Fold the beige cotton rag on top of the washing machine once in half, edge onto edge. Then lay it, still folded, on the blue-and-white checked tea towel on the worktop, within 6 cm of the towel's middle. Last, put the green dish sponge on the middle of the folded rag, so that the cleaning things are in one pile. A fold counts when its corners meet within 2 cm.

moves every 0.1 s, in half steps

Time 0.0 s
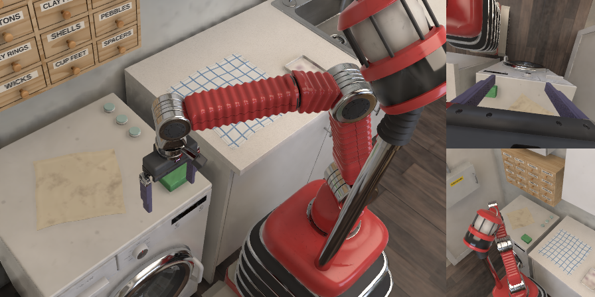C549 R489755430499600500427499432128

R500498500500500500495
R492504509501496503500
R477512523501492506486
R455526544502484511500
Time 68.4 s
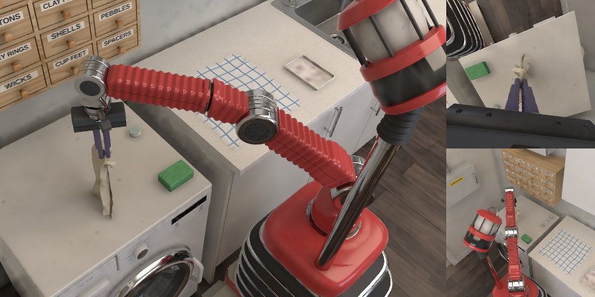C549 R444758466499600500403499475007

R558404547500482500500
R565416554499480497500
R572436564499478497500
R579462576500478500500
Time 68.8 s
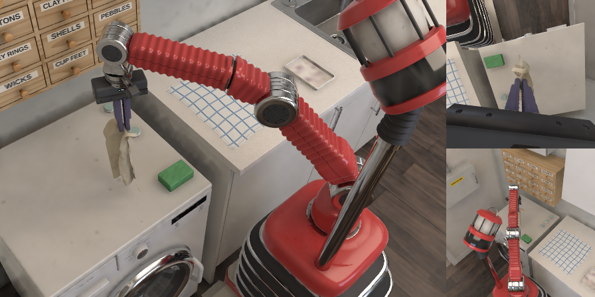C549 R457743478500600500408500461007

R584482582500478500500
R586492583500478500500
R585496585501478498500
R585494585501478498500
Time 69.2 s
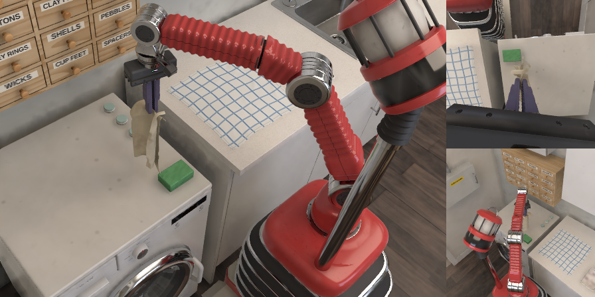C549 R475742495499600500415499447006

R583496584501478498500
R585496585500478500500
R585496585500478500500
R585496585501478498500
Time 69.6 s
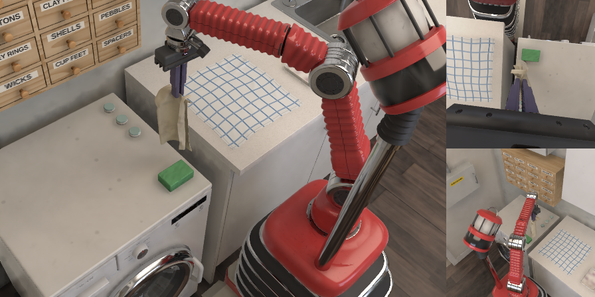C549 R492742512499600499425499434006

R585498585501478498500
R585498585501478498500
R585498585500478500500
R582500585501480498500
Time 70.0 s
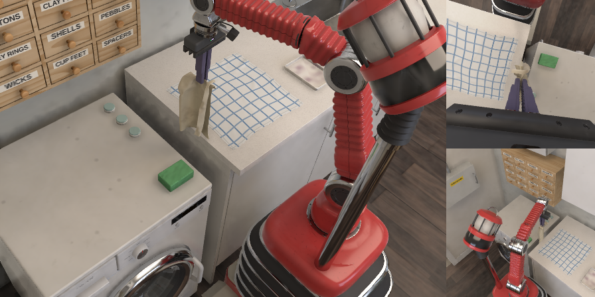C549 R509742529499600499436498423006

R576510584501488498500
R569520583501494498490
R564526580
R561530578
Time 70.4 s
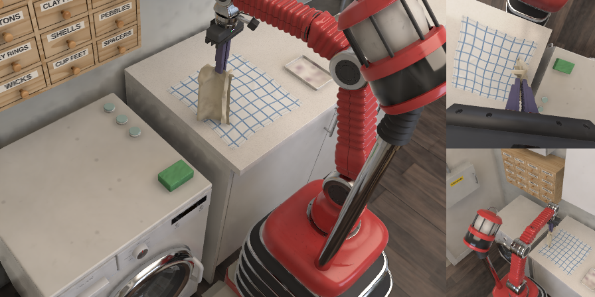C549 R523747546499600499440499420006

R556536574
R554540571499500502500
R550544565494500505500
R548548562488500511500
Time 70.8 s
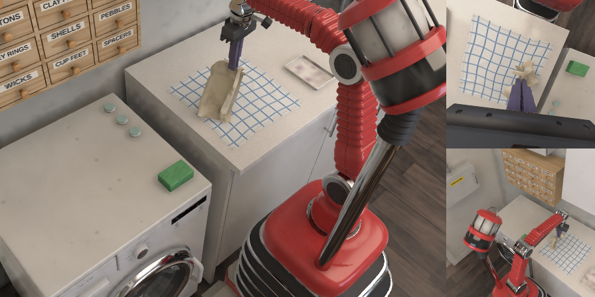C549 R534756560497600496440494420003

R544552559484500513500
R544556557480500515500
R542560553476500517500
R539562549475500519500
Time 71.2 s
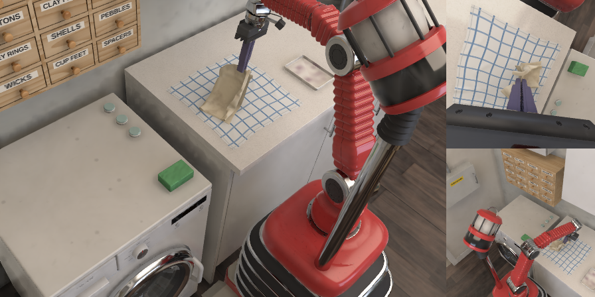C549 R542768571485597480442475423003

R538562548475502519500
R536562546476502520500
R532558541478500519500
R528554536479500517500
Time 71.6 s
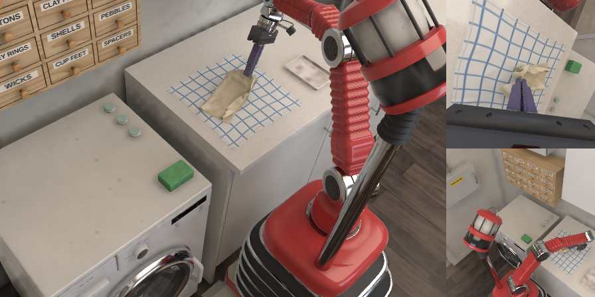C549 R549781580473590465446455428003

R525554534477500516500
R526552532479500517500
R522548527483500515500
R517540521486502510500
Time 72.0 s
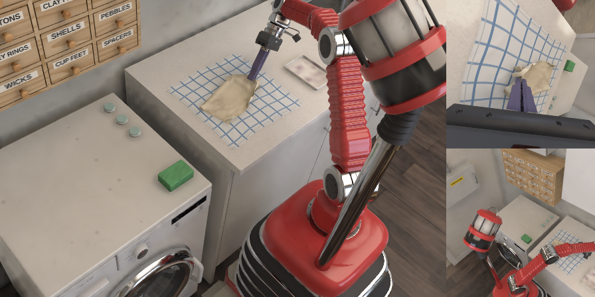C549 R554791587464580453452441436003

R513536516490500508500
R513530513491500506517
R509518508
hold
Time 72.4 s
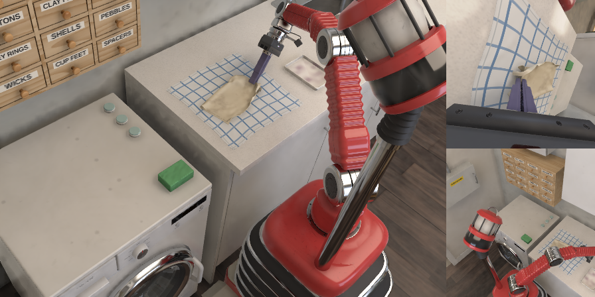C549 R556797589461577449454436439008

hold
R500498500499500502500
hold
R501498498500500500500
